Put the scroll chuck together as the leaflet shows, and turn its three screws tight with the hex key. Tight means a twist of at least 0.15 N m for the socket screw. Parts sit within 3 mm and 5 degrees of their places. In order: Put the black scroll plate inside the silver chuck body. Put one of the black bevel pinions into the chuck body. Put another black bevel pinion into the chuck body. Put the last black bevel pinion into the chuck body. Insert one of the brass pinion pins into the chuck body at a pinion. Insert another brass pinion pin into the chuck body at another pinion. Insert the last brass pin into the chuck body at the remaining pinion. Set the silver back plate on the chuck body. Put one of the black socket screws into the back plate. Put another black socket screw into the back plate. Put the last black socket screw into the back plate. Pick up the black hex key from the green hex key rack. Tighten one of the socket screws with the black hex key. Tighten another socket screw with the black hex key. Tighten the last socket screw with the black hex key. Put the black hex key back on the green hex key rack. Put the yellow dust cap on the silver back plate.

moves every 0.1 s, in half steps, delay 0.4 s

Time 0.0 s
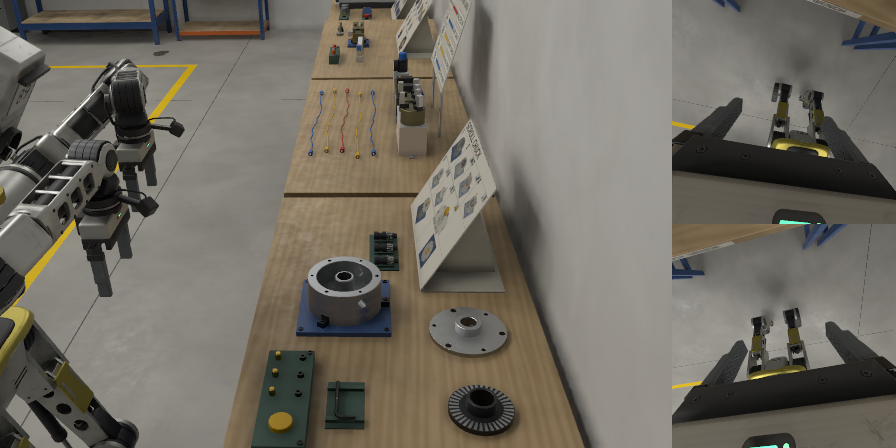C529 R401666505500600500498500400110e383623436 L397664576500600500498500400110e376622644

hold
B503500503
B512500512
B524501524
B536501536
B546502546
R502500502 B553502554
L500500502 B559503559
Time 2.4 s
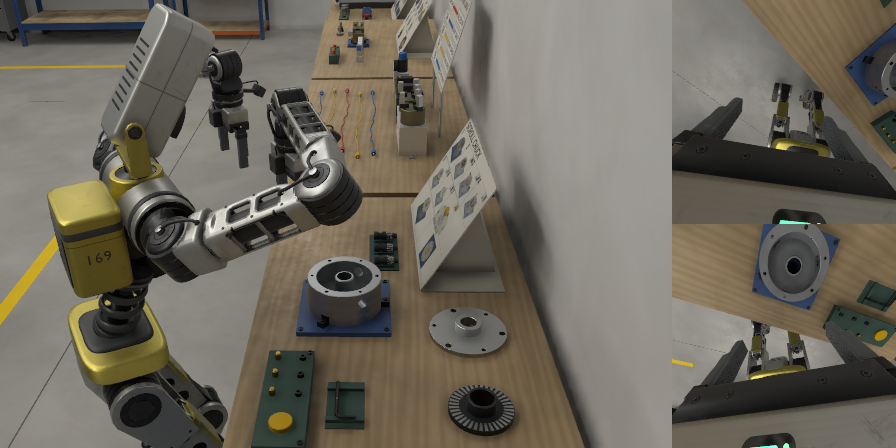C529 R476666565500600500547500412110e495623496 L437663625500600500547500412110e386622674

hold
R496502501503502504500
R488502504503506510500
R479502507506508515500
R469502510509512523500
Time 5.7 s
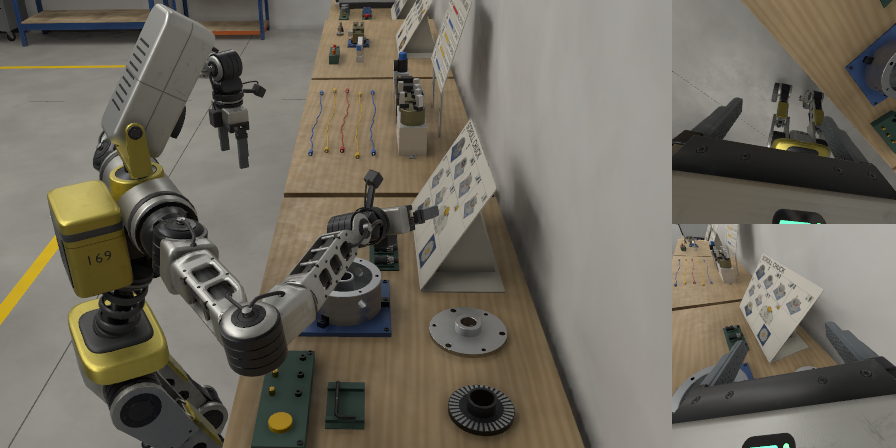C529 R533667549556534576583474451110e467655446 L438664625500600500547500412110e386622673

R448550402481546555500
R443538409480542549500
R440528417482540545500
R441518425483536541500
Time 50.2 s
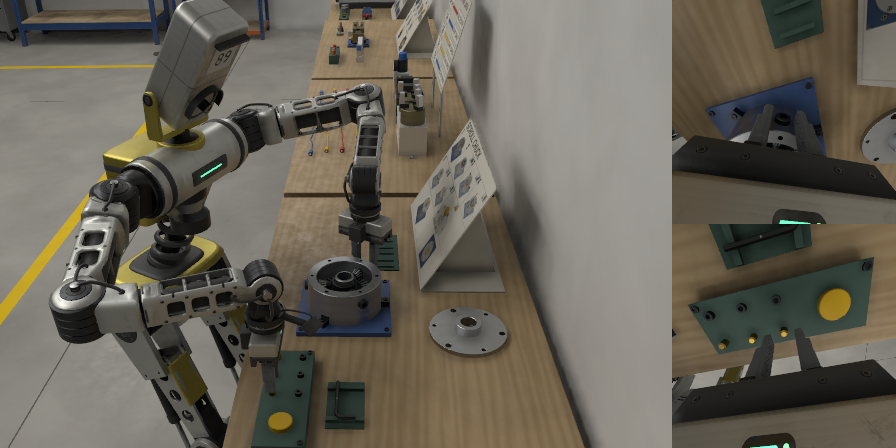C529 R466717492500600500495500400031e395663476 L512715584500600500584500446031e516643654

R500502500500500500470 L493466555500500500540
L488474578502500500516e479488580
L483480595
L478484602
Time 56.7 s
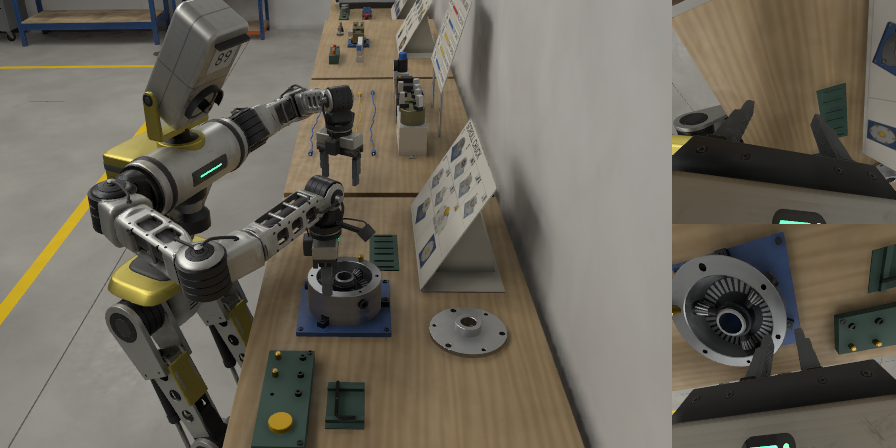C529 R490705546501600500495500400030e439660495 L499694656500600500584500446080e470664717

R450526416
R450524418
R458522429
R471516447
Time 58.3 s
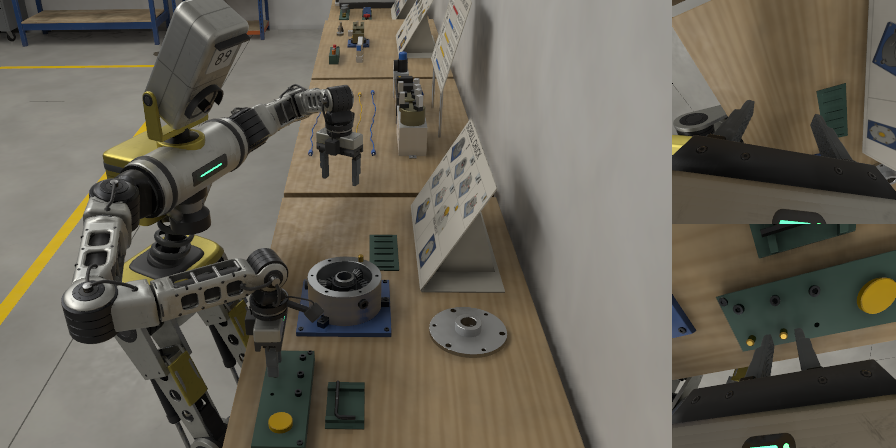C529 R466720504500600500495500400030e399664477 L499694656500600500584500446080e470663717

R500500500500500500470
R500500500
hold
hold
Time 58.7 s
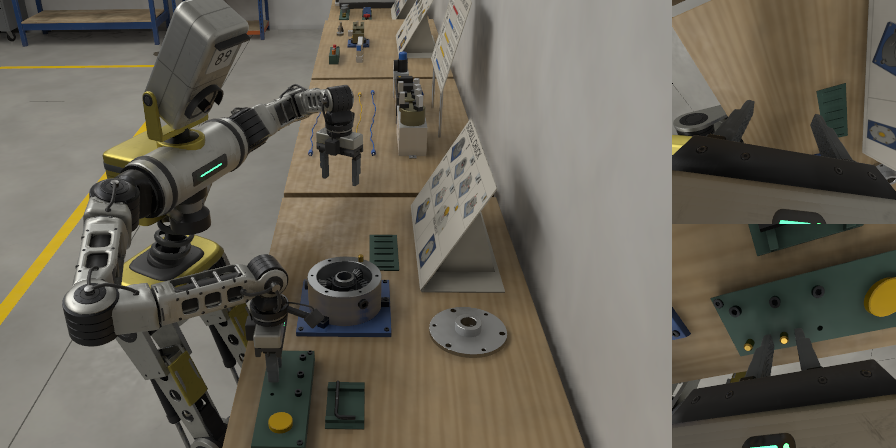C529 R466722505500600500495500400030e399665477 L499694656500600500584500446080e470663717

hold
R500494500
R500488500
R500480500
R502474502
R510462511
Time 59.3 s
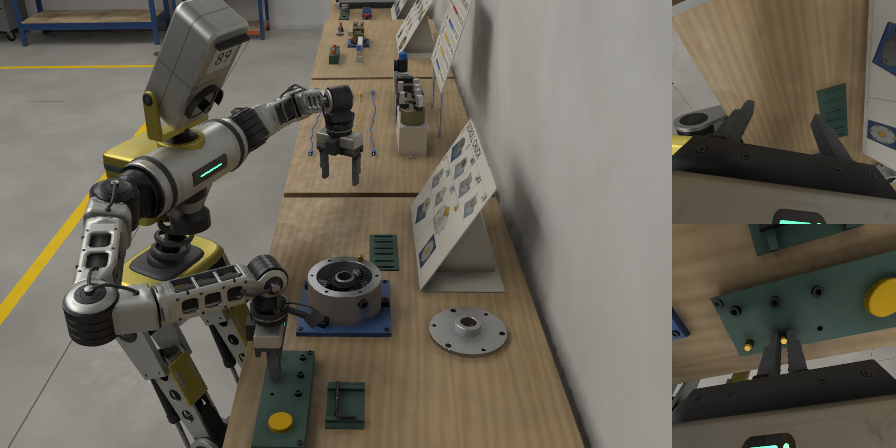C529 R466722504500600500495500400010e399665477 L499694656500600500584500446080e470663717

R521454523
R542460543e560482510
R558470559
R566476568
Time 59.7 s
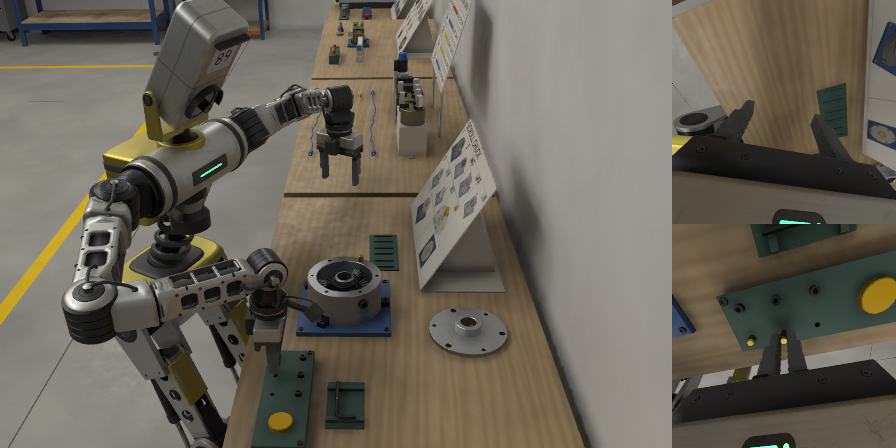C529 R466718505500600500495500400010e400664477 L499694656500600500584500446080e470663717

R566478570
R566480572
R566480572
R568478569
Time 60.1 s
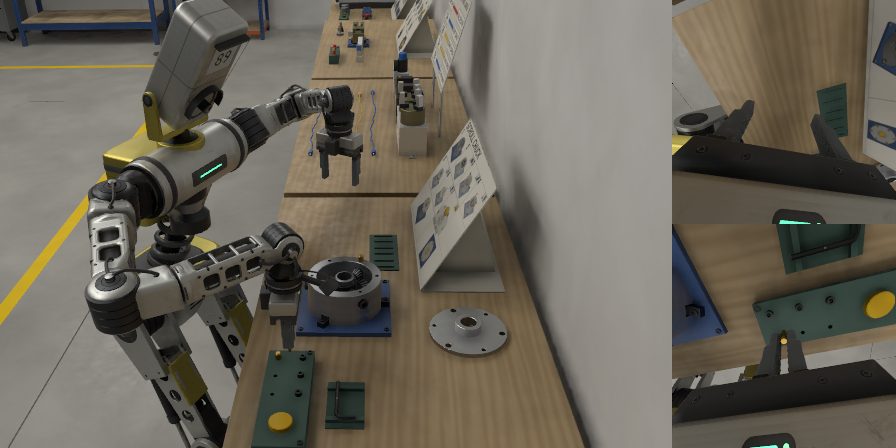C529 R475710514500600500495500400010e412661479 L499694656500600500584500446080e470664717

R568478569
R566480570e569478559
R562480566
R549484552
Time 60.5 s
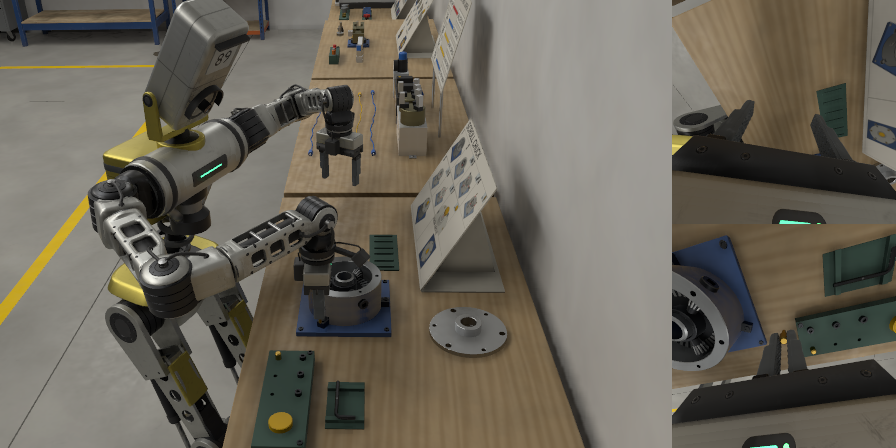C529 R489705529499600500495500400010e431659489 L499694656500600500584500446080e470664717

R533490536
R516496516
R505498503
hold
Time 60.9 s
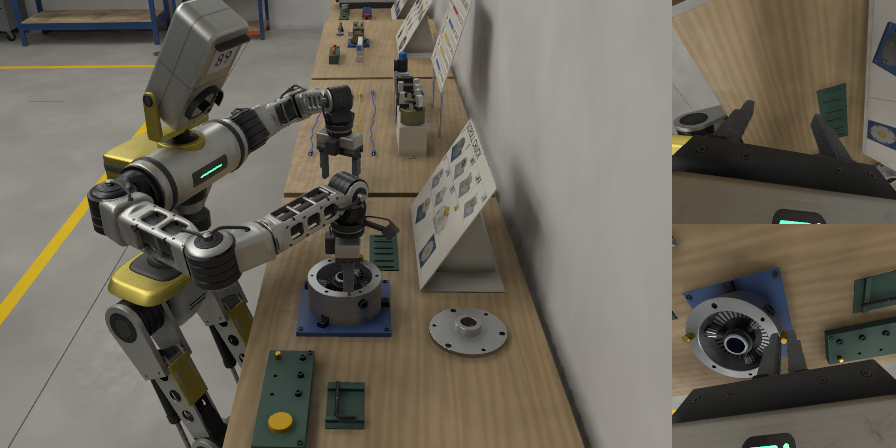C529 R504700545499600500495500400010e446655502 L499694656500600500584500446080e470664717

R500500500
R500502500
R500514500
R500526498
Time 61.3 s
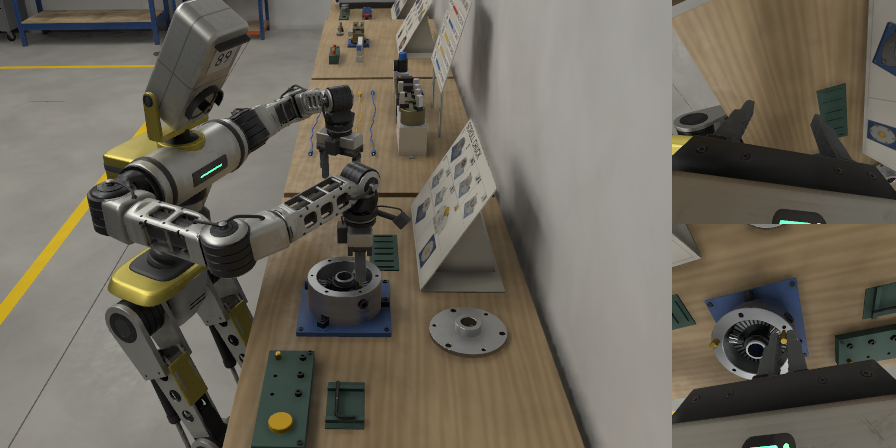C529 R508699550500600500495500400010e451654508 L499694656500600500584500446080e470664717

R500526498
R500520500
R500520502
R500524500
R500514500
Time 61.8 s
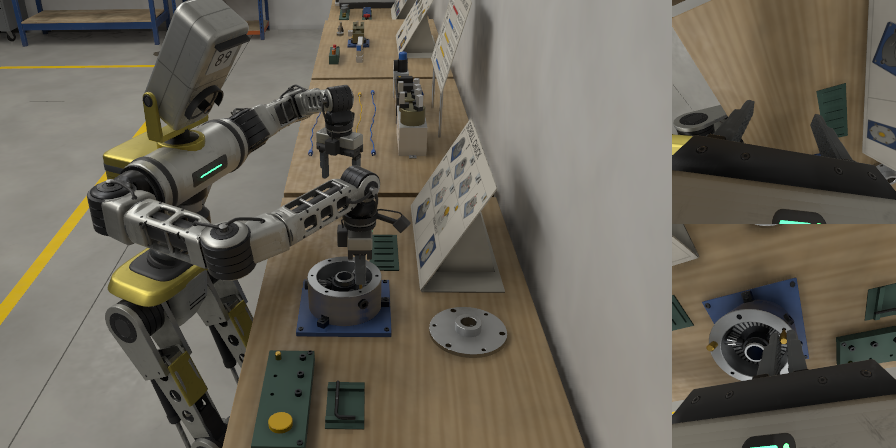C529 R508702550500600500495500400010e450656508 L499694656500600500584500446080e470664717

hold
hold
hold
R500502500500500500515
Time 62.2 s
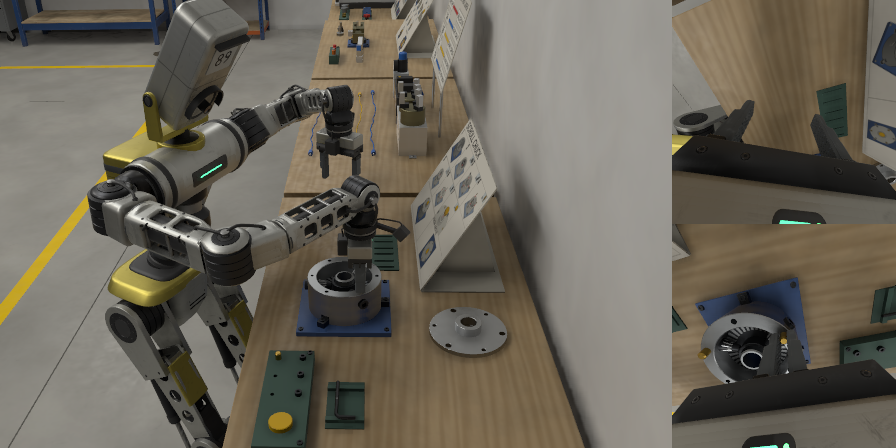C529 R508707550500600500495500400010e450659507 L499694656500600500584500446080e470664717

hold
R500502500
hold
R500490500
R500474500
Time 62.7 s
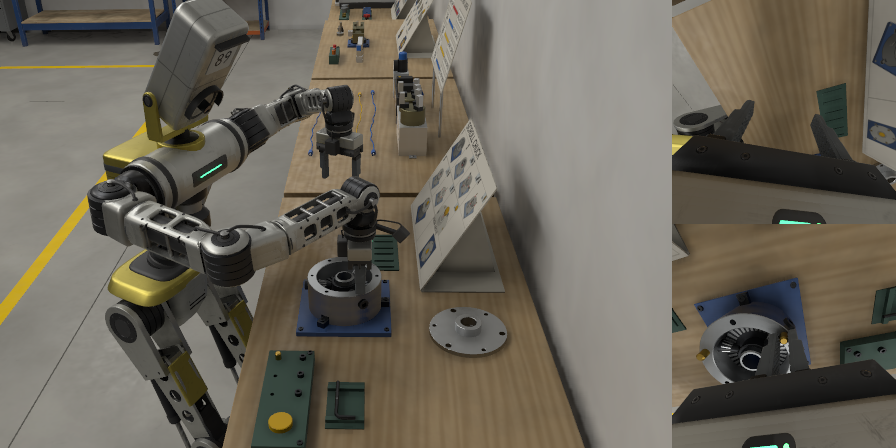C529 R508707550500600500495500400025e450659507 L499694656500600500584500446080e470664717

R493468495500500500505
R480476485
R459496467
R439516452
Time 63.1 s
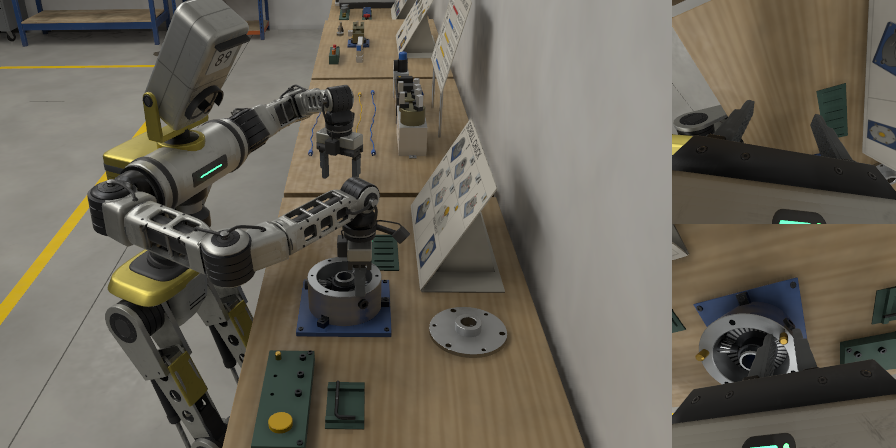C529 R508706550500600500495500400025e450659507 L499694656500600500584500446080e470664717

R428528443e435516436
R423530440e425510436
R421532438
R423532438
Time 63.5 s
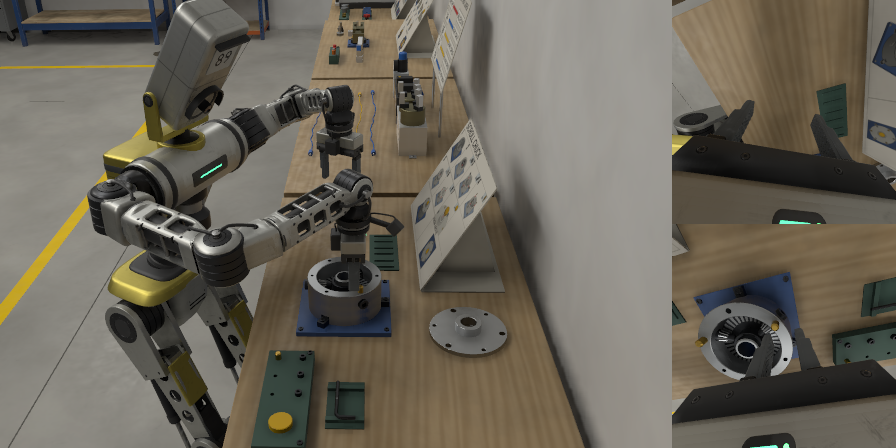C529 R503702546500600500495500400030e447657503 L499694656500600500584500446080e470664717

R425530440
R423532442
R432528449
R450520462
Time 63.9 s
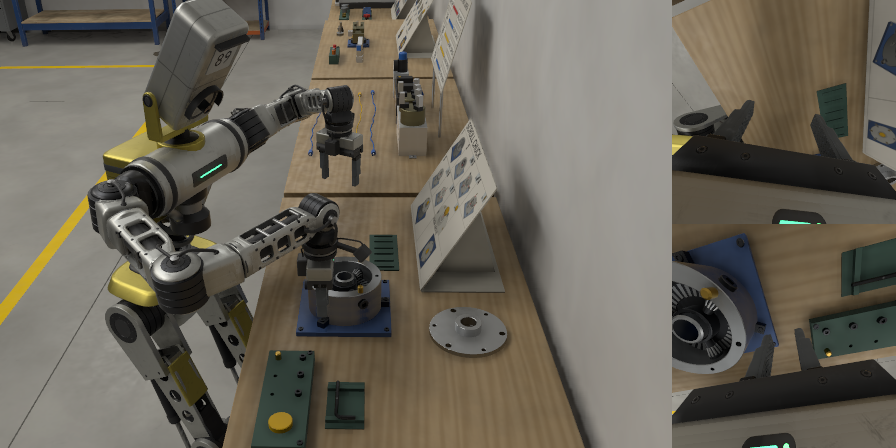C529 R487708533500600500495500400030e430660488 L499694656500600500584500446080e470664717

R471512478 L500500500
R488504489
hold
hold
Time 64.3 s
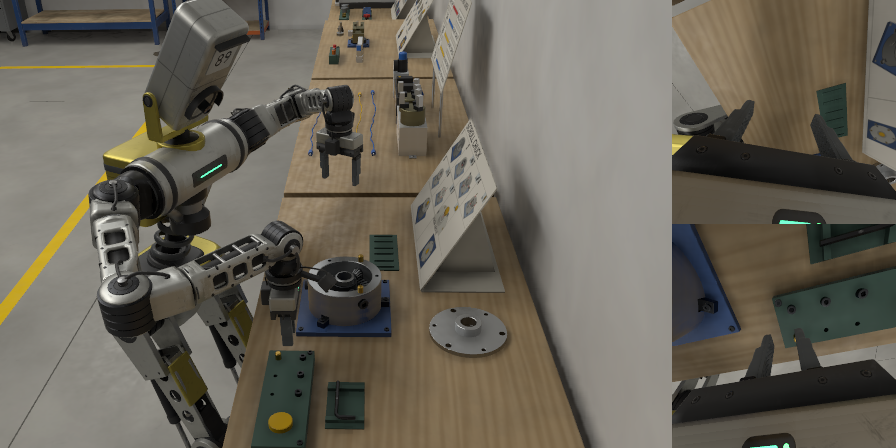C529 R471715520501600500495500400030e411664479 L499694656500600500584500446080e470664717

R500514502
R500528502
R500528500
R500520500
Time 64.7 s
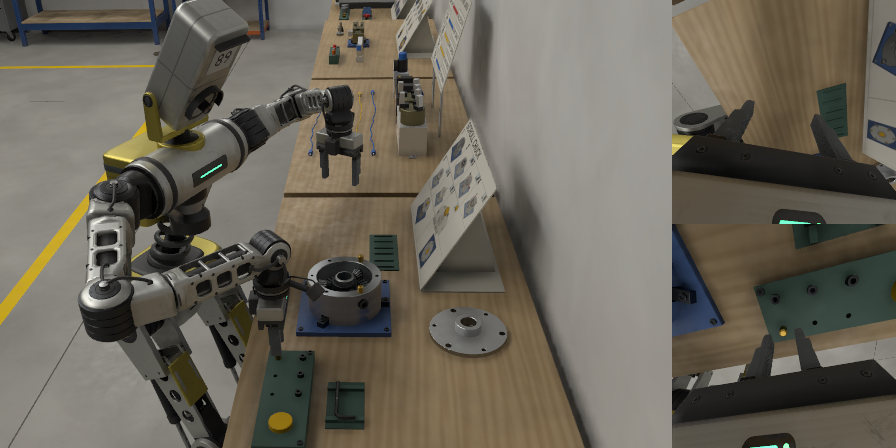C529 R467717517500600500495500400030e406664478 L499694656500600500584500446080e470664717

R500510500
hold
hold
R500500500500500500470
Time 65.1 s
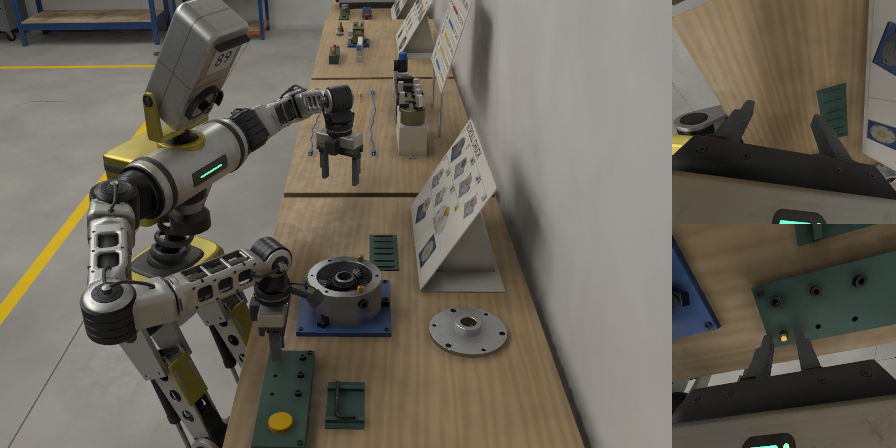C529 R467721517500600500495500400030e406666478 L499694656500600500584500446080e470664717

hold
hold
hold
R500498500
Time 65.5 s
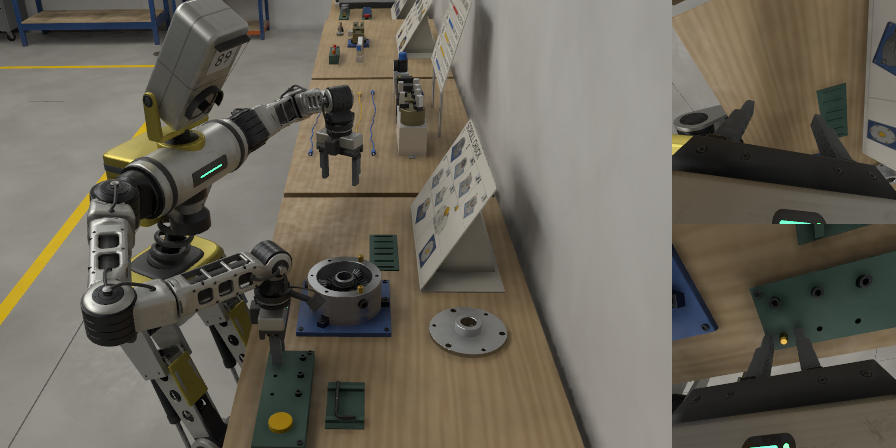C529 R467722517500600500495500400030e406666478 L499694656500600500584500446080e470664717

R500492500
R500484500
R500478500
R503466508
R507454521e525476505
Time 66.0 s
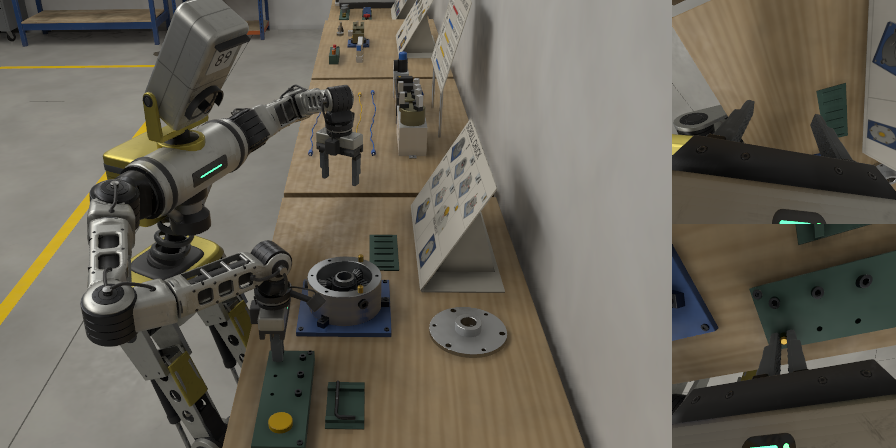C529 R467722517500600500495500400010e406666478 L499694656500600500584500446080e470664717

R514452544
R524460569
R530468587
R531472591
